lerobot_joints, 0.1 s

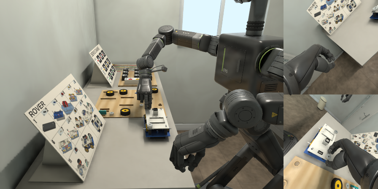R joints 103 52 -121 108 115 -36 -40, 415 -152 92, 0 -1 -100, 21 98 -1, 31, tips 15 24 125, 24 70 125, 6 70 126, -10 40 66, -21 39 60. L joints 116 85 -121 111 90 -47 0, 428 382 153, 0 0 -100, -91 42 0, 5, tips 15 -37 124, 24 -56 125, 6 -57 125, -10 -40 66, -22 -39 60. Torso joints 337. Base. Camera 641 809 551, -18 -91 -38, -98 20 0
{"right_j1.pos": 103.1, "right_j2.pos": 52.0, "right_j3.pos": -121.0, "right_j4.pos": 108.1, "right_j5.pos": 115.0, "right_j6.pos": -35.8, "right_j7.pos": -40.0, "right_grip.pos": 33, "right_thumb_x.pos": 14.7, "right_thumb_y.pos": 23.9, "right_thumb_z.pos": 124.8, "right_index_x.pos": 23.7, "right_index_y.pos": 70.1, "right_index_z.pos": 125.5, "right_middle_x.pos": 6.1, "right_middle_y.pos": 70.2, "right_middle_z.pos": 125.8, "right_ring_x.pos": -9.9, "right_ring_y.pos": 40.0, "right_ring_z.pos": 65.8, "right_little_x.pos": -21.1, "right_little_y.pos": 39.4, "right_little_z.pos": 59.5, "left_j1.pos": 116.3, "left_j2.pos": 85.2, "left_j3.pos": -120.6, "left_j4.pos": 110.8, "left_j5.pos": 90.2, "left_j6.pos": -47.4, "left_j7.pos": 0.0, "left_grip.pos": 5, "left_thumb_x.pos": 15.2, "left_thumb_y.pos": -36.7, "left_thumb_z.pos": 123.9, "left_index_x.pos": 23.9, "left_index_y.pos": -56.5, "left_index_z.pos": 125.4, "left_middle_x.pos": 6.3, "left_middle_y.pos": -57.2, "left_middle_z.pos": 124.8, "left_ring_x.pos": -10.0, "left_ring_y.pos": -40.2, "left_ring_z.pos": 65.8, "left_little_x.pos": -21.6, "left_little_y.pos": -39.1, "left_little_z.pos": 60.0, "t1.pos": 337.1, "forward.pos": 0.0, "left.pos": 0.0, "turn_left.pos": 0.0}

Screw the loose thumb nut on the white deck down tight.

{"right_j1.pos": 95.3, "right_j2.pos": 48.6, "right_j3.pos": -109.7, "right_j4.pos": 98.1, "right_j5.pos": 126.6, "right_j6.pos": -55.0, "right_j7.pos": -69.5, "right_grip.pos": 32, "right_thumb_x.pos": 14.5, "right_thumb_y.pos": 24.0, "right_thumb_z.pos": 124.8, "right_index_x.pos": 23.5, "right_index_y.pos": 70.7, "right_index_z.pos": 125.5, "right_middle_x.pos": 6.1, "right_middle_y.pos": 70.3, "right_middle_z.pos": 125.8, "right_ring_x.pos": -9.9, "right_ring_y.pos": 40.0, "right_ring_z.pos": 65.8, "right_little_x.pos": -20.8, "right_little_y.pos": 39.5, "right_little_z.pos": 59.0, "left_j1.pos": 116.8, "left_j2.pos": 85.4, "left_j3.pos": -120.3, "left_j4.pos": 110.9, "left_j5.pos": 90.5, "left_j6.pos": -48.2, "left_j7.pos": -0.1, "left_grip.pos": 5, "left_thumb_x.pos": 15.2, "left_thumb_y.pos": -36.0, "left_thumb_z.pos": 124.2, "left_index_x.pos": 23.8, "left_index_y.pos": -56.0, "left_index_z.pos": 125.0, "left_middle_x.pos": 5.6, "left_middle_y.pos": -56.6, "left_middle_z.pos": 125.1, "left_ring_x.pos": -10.1, "left_ring_y.pos": -40.0, "left_ring_z.pos": 66.2, "left_little_x.pos": -21.4, "left_little_y.pos": -39.2, "left_little_z.pos": 60.0, "t1.pos": 332.4, "forward.pos": 0.0, "left.pos": 0.0, "turn_left.pos": 0.0}
